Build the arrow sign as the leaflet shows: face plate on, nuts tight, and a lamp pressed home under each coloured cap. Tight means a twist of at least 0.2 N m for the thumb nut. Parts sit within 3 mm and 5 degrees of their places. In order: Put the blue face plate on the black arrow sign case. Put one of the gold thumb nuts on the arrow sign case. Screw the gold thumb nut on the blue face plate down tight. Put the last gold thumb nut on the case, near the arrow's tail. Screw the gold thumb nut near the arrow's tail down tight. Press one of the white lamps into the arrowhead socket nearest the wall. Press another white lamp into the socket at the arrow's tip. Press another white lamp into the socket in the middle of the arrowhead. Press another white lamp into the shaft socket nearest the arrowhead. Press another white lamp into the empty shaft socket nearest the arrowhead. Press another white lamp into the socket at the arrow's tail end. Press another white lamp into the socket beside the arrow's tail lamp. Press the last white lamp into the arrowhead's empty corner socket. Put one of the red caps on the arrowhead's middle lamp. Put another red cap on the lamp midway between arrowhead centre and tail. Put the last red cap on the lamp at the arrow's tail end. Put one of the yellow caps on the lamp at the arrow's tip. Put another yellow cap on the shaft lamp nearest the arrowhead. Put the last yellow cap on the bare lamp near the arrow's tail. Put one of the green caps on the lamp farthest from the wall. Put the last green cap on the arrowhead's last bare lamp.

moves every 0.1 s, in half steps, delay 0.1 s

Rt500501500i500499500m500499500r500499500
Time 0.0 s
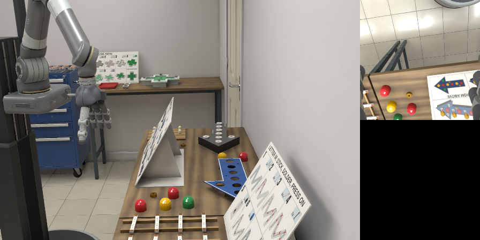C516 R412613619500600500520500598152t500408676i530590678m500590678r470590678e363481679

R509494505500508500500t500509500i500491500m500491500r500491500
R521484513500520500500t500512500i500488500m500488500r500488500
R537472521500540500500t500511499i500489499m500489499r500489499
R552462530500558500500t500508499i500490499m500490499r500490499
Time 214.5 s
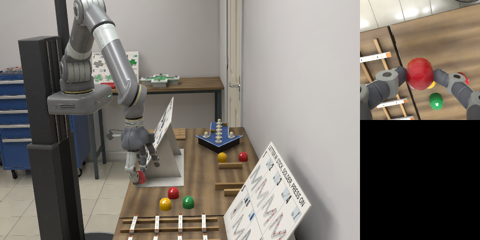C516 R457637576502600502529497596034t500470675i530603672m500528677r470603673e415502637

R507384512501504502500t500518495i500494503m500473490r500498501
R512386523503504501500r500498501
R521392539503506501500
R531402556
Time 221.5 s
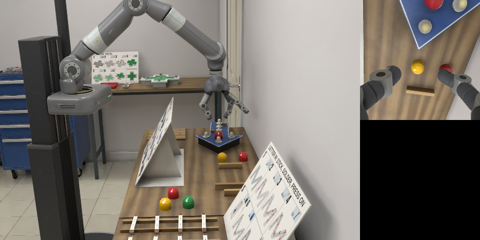C516 R536624698503600500600497504053t500461676i530624657m500536678r470624657e452500701

R480500382500584500500
R474500385500584500500
R469500387500584500500
R463500390500584500500
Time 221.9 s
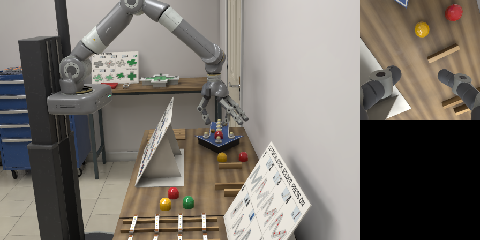C516 R531624672503600499582497443053t500461676i530625657m500536678r470625657e451498696

R458500392500584500500
R454500394498584501500
R445500393498586501500
R439500395500584500500
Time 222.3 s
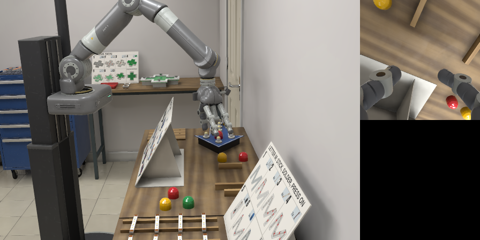C516 R522624648501600497530497405053t500461676i530625657m500536678r470625657e450498692

R434500398500582500500
R431500401500580500500
R428504405498578501500
R427508407498574501500
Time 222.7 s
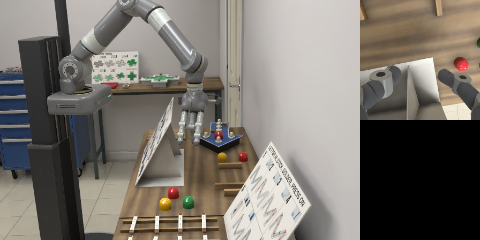C516 R507624626500600497467497406053t500461676i530625657m500536678r470625657e450499686

R429518411500566500500
R435530415500560500500
R442548427501552502500
R452562440498540501500
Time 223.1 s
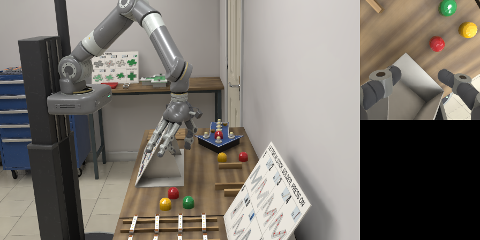C516 R491629607498600498425498434053t500461676i530625657m500536678r470625657e451502679

R466576458498522501500
R480580474
R493572488
R497554497
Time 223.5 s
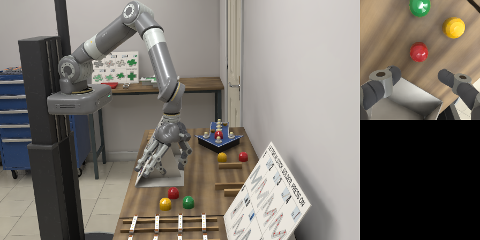C516 R485646598497600499416497445053t500461676i530625657m500536678r470625657e456512670

R501528502
R501508502
hold
hold
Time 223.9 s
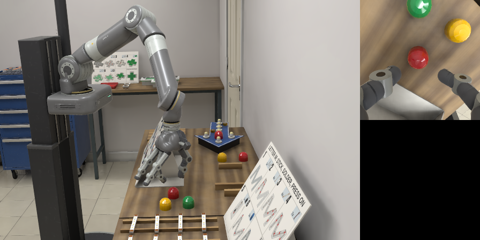C516 R485651598497600499416497445053t500461676i530625657m500536678r470625657e458517668

R500518500
R502540499
R502554499
R502554499
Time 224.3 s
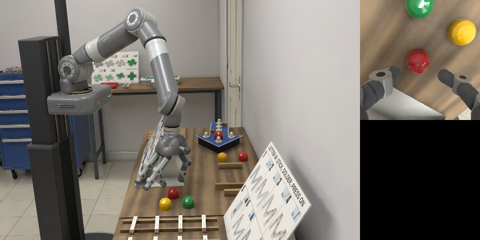C516 R485657598497600499417497445053t500461676i530625657m500536678r470625657e459519666

R500544500
R498532501
R500516500
hold
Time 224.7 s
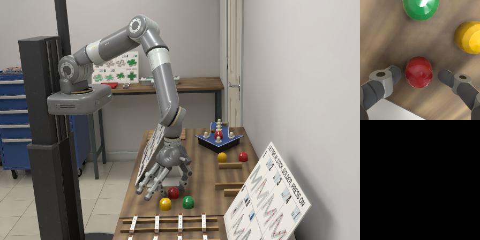C516 R485666598497600499417497445053t500461676i530625657m500536678r470625657e461526664

R500500500
hold
Rt500504500m500496500
Rt500512500m500489500
Rt500505499i500498501m500493499r500498502
Rt500502500i500501500m500498500r500501500
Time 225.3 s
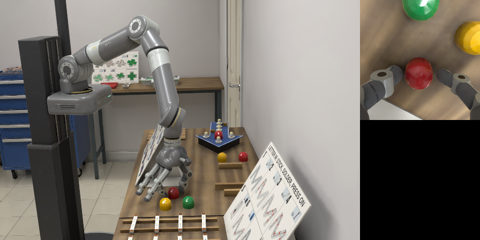C516 R485666598497600498417497445049t500462676i530625657m500535678r470625657e461526663

Rt500502500i500501500m500497500
Rt500510498i500497503m500486496r500496503
Rt500517496i500493506m500475492r500493506
Rt500519494i500490508m500472489r500491507
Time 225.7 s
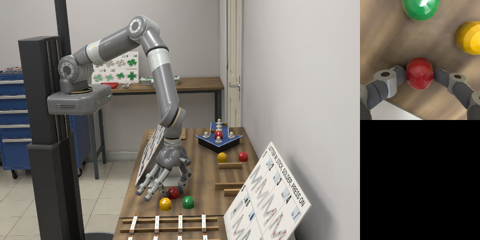C516 R485666598497600498417497445037t500468676i530625657m500528678r470623659e461526663

R500496500i500493506r500493505
R500474500t500519494i500495503m500472490r500495503
R501448502i500497502r500499501
R499418503i500497502m500473490r500501499
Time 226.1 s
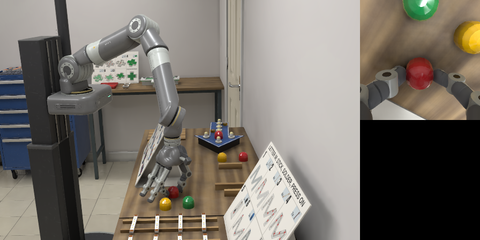C516 R485665598497600498417497445035t500469675i530611668m500527677r470609670e461524664

R497398499t500518494i500494504
R500386500i500496503
R500384500500498500500
R500382500500490500500
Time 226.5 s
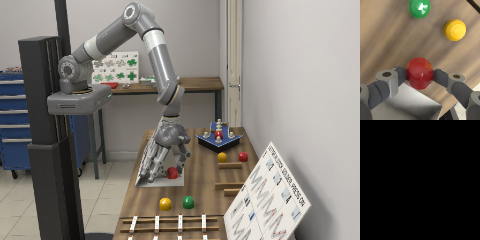C516 R485646598498600498417497445035t500469675i530606671m500527677r470604673e455511670

R500382500501482502500i500502499m500474491r500505497
R500384500501476502500
R502384506501474502500
R506384519501474502500
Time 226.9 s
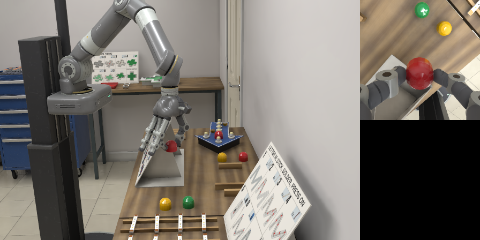C516 R485617599499600497424497435035t500470675i530606671m500527678r470605672e446498676

R512392538503474501500t500517495
R523412564503472501500
R533432586501470502500m500474491
R538460603501470502500
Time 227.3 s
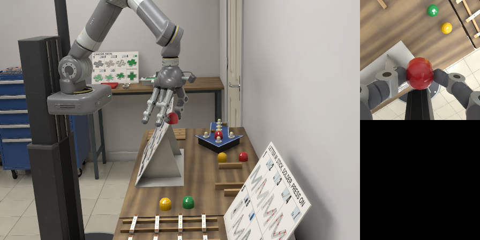C516 R488594607500600497438497421035t500470675i530606671m500527678r470608670e436488684

R540484613501468502500
R541504615501466502500
R544516616501466502500
R543526614501466502500
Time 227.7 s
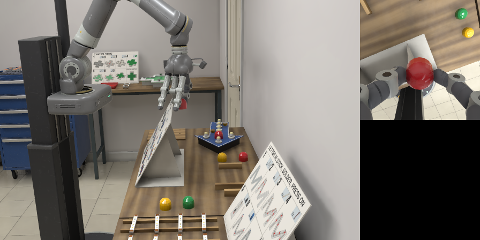C516 R497589631500600497459497409035t500470675i530606671m500527678r470608670e429482694

R540534613503466501500
R540540611503466501500
R540542611502466499500
R541544611500464500500
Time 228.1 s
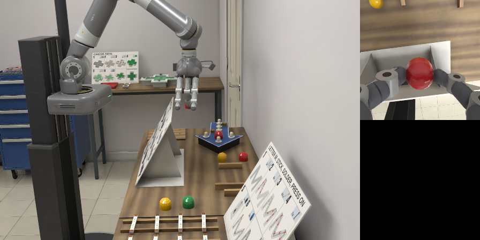C516 R506597656499600497484497401035t500470675i530606671m500527678r470608670e430482701

R539544610500464500500
R540544611502464499500
R539542610501466497500
R541542609501466497500
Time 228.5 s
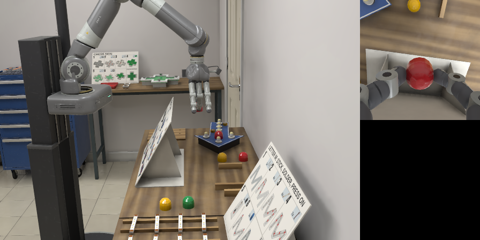C516 R513605677500600497509497400035t500470675i530606671m500527678r470608670e435485708

R541544611502466499500
R539544610500466500500
R539544610499466498500
R539542610501468497500
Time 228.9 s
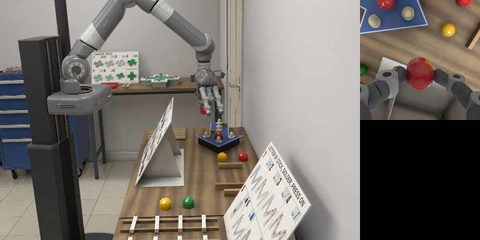C516 R524616705500600497538497407035t500470675i530606671m500527678r470608670e442491716

R539544610502468499500
R540544607502470499500
R541544609502470499500
R541542609501472497500
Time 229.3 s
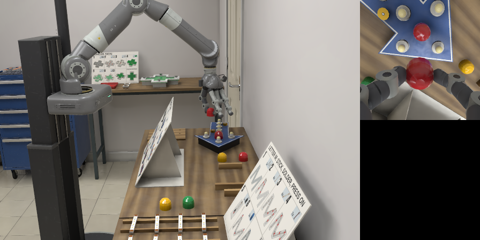C516 R532626729501600497559497419035t500470675i530606671m500527678r470608670e450501725

R540544607501474497500
R537550600501476497500
R531556587501478497500
R520556557502484499500
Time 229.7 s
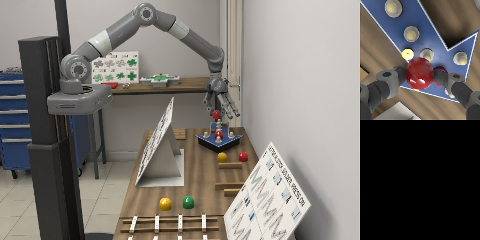C516 R541636753502600498575497433035t500470675i530606671m500527678r470608670e458515734

R511548526502490499500
R504526505501494497500
R501506497
R499498498
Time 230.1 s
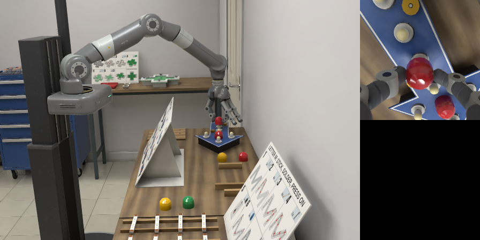C516 R544646761502600498581497441035t500470675i530606672m500527678r470608670e462525738

hold
hold
hold
R501514497
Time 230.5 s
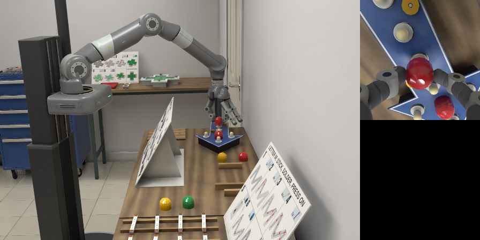C516 R544646761503600498581497441035t500470675i530606672m500527678r470608670e462524738

R503528497
R502532499
R500528500
R497524499
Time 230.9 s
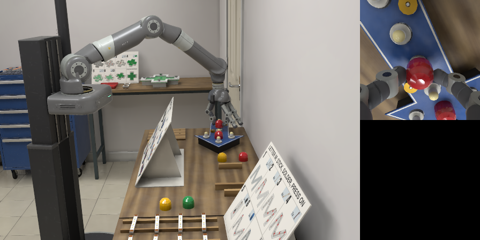C516 R544651761502600498581497441035t500470675i530606672m500527678r470608670e463528738

R500520500
R500520500
R500518500
R499514498
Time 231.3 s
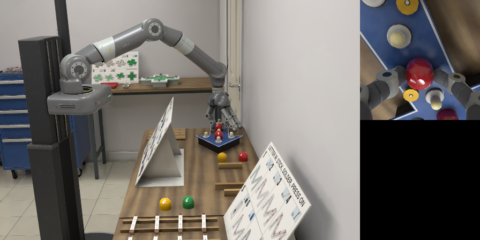C516 R544655761503600498580497441035t500470675i530606672m500527677r470608670e464530738

hold
R502512499
hold
hold
R502502499
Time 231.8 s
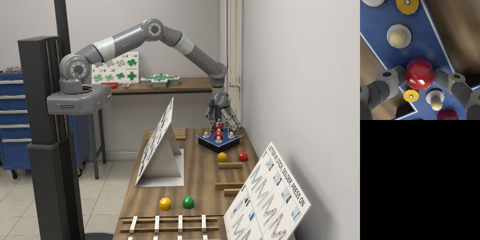C516 R544656761503600499580497441034t500470675i530606672m500527677r470608670e464531738

R502494499
R502494499
hold
hold
Rt500509497i500501499m500487496
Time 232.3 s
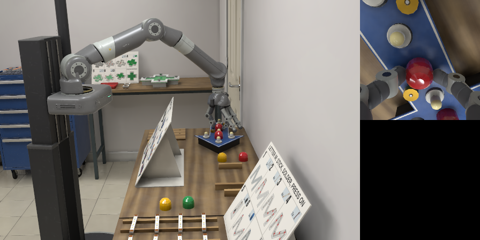C516 R544655761502600498580497441035t500469676i530606672m500527678r470608670e464530738

Rt500501500i500501500m500500501
Rt500499500m500501500
R500496500t500498500i500501499m500503500
R500498500500498500500t500497499m500504499
R500496500t500494500i500505497m500508500r500505497
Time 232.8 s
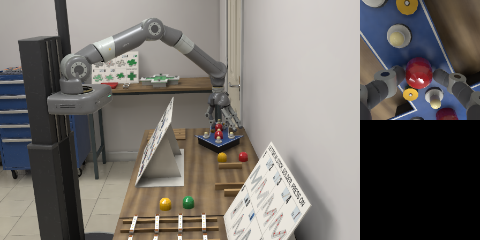C516 R544655761503600498580497441039t500467676i530606671m500529678r470608670e464530738

R499476498t500493500i500512492r500511492
R498452494500498500500t500496500i500512491
R497438473500480500500i500511491r500507495
R500440444498460501500i500509492r500505495
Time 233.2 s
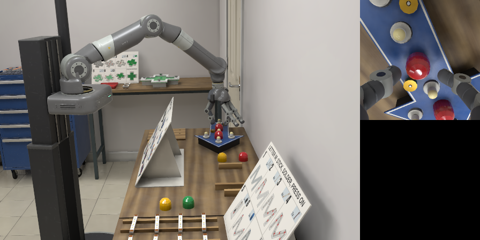C516 R544648760503600498583497444053t500461676i530615665m500536678r470617664e462526738

R503462411499438503500i500509492r500506495
R502488390501420502500i500508493r500507494
R505500385501414502500i500503497
R509498389500412500500i500505496
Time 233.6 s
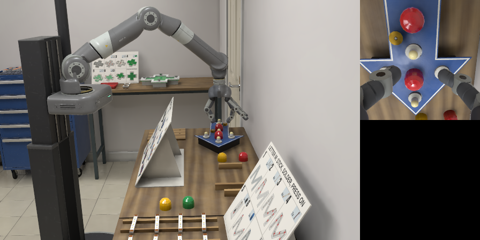C516 R544641739503600500600497492053t500461676i530621660m500537678r470624658e462517724

R513500399500414500500i500505496
R516500401499416503500i500505496
R524500405499418503500
R529500407500420500500
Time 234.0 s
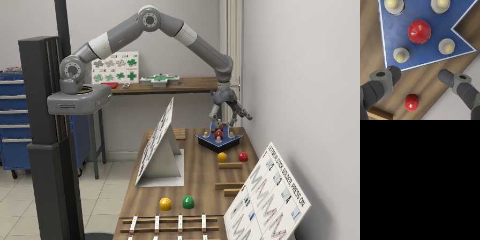C516 R548641717503600501584497555053t500461676i530625657m500537678r470625657e465516705

R537500405500420500500e516542410
R546502404500420500500i500502498e517562399
R551512402500426500500i500502498e520574420
R549528407500436500500
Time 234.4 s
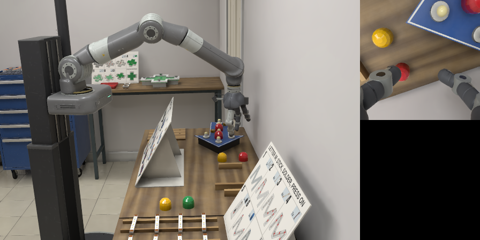C516 R557641696501600503536497593053t500461676i530623658m500537678r470625657e468525685

R537540434500458500500
R520548465499482498500
R507536486i500503497
R501516497
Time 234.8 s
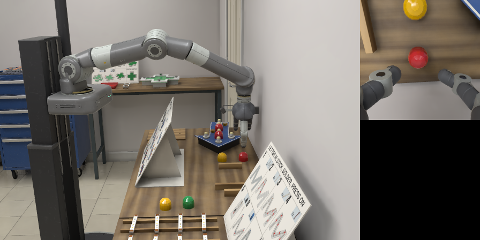C516 R563649684500600503511497599053t500461676i530623659m500537678r470625657e472541678

hold
hold
R500502500
R501518502
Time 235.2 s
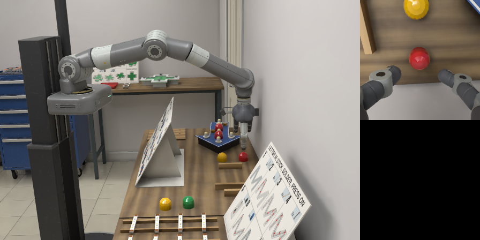C516 R563651683501600503511497599053t500461676i530622659m500537678r470625657e472542678

R501538502
R503554501
R501556502
R500546500
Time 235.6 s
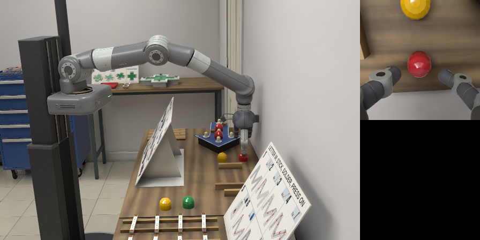C516 R563658683500600503511497599053t500461676i530622659m500537678r470625657e474547678

R500532500
R500516500
R500504500
hold
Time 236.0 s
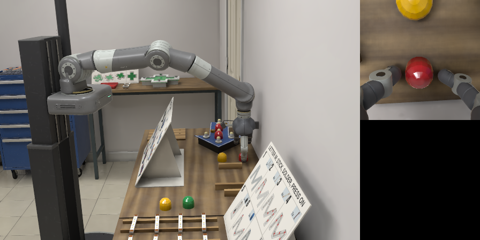C516 R564666684500600503511497599053t500461676i530622659m500537678r470625657e475552679

hold
Rt500504500i500502498m500496500
Rt500512500m500489500
Rt500505499i500501499m500492498r500499501
Rt500502500i500503497m500498500r500500499
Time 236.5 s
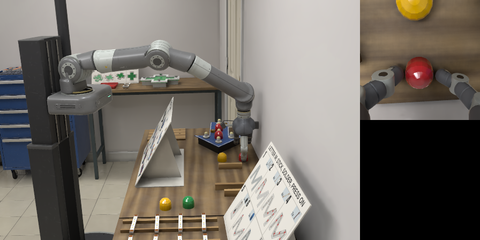C516 R563666684501600503511497599041t500466676i530622660m500531678r470625657e475552679

Rt500502499m500497499
Rt500510498i500501499m500486497r500498501
Rt500517496i500497502m500475492r500497503
Rt500520494i500494505m500472489r500495504
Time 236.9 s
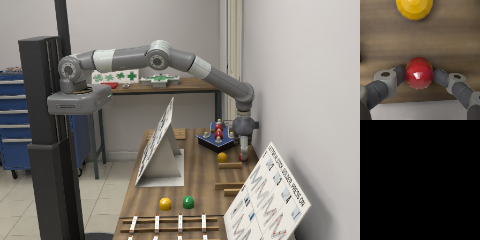C516 R563666684501600503511497599036t500468675i530620661m500528677r470619662e475552679

R500496500i500493505r500494505
R500476500i500495504m500472489r500493505
R498452501500502500500i500496503r500494504
R498428510500506500500i500494504r500496503
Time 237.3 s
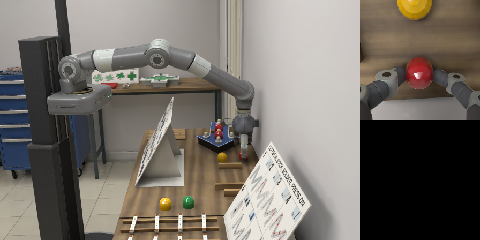C516 R564662684501600503511497599035t500469675i530612668m500527677r470610669e475551679

R496420526501508502500i500497502
R492424552501510502500
R488438577501512502500i500499501r500501499
R485456596500512500500
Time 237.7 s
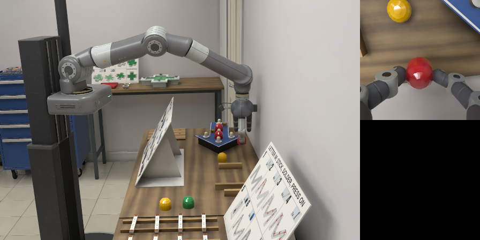C516 R562646692501600503518497598035t500469675i530608670m500527677r470608670e472538681

R483472607500514500500
R482488615501516502500i500501499
R482496619501516502500
R483498621500516500500
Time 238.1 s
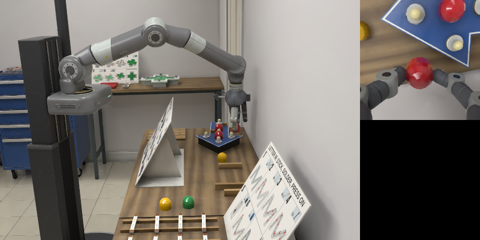C516 R558641716501600503529497596035t500469675i530607671m500527677r470603673e471530692

R483498621500516500500i500497502
R481500622500516500500
R481502622500516500500e500508561
R481500622502516499500
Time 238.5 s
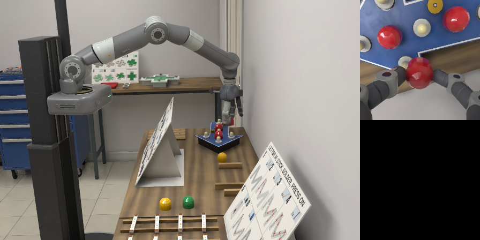C516 R555641739501600502540497592035t500469675i530606672m500527677r470603673e471528706

R483500621502516499500i500500499
R483500621500514500500
R481500622500514500500i500499500
R481502617500514500500i500495503
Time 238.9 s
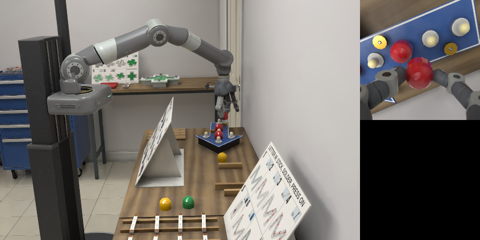C516 R551641766502600502551497586035t500469675i530604672m500527677r470603673e470532721

R484506605502512499500i500493503
R489522575502508499500
R495530539502504499500
R499522513i500497501
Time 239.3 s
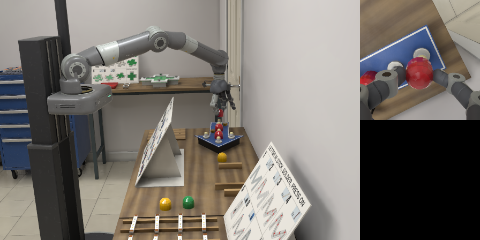C516 R547644790501600502559497581035t500469675i530597675m500527677r470603673e469540736

R501506502
hold
R500498500500500500500
hold
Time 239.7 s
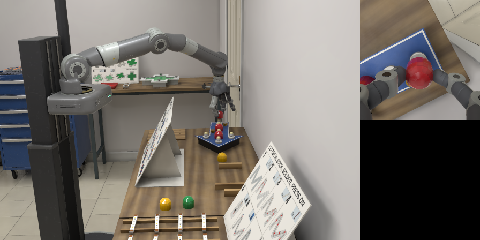C516 R547646790502600503559497581035t500469675i530595676m500527677r470603673e469543737

hold
R499516498
R499530498
R497534499
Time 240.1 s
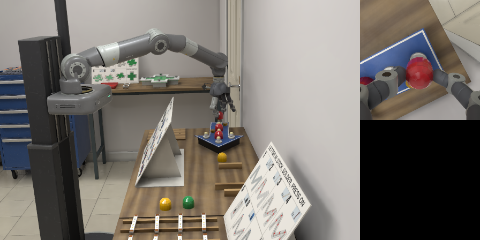C516 R547648790502600503559497581035t500469675i530595676m500527677r470603673e469544737

R498528501
R500524500
R500520500
R500518500
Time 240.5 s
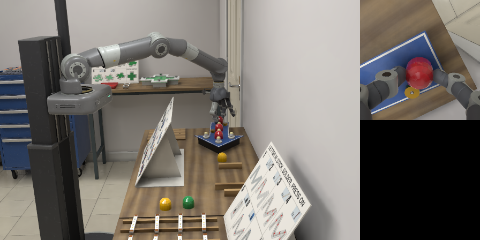C516 R547654790502600503559497581035t500469675i530595676m500527677r470603673e470548738

R500516500
R499516498
hold
hold
